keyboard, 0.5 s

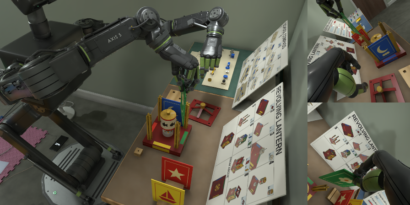R 82 458 600, 3 97 -25, 98 -7 -16, 0, tips 15 40 125, 24 51 126, 6 54 125, -10 43 56, -22 42 51. L 184 559 826, -7 98 -20, 31 21 93, 22, tips 15 -21 124, 15 -73 125, 7 -43 74, -10 -40 66, -22 -39 59. Base. Camera 1540, -2 65 76, 100 2 0

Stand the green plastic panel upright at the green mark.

R> d5 f2 w26 e14
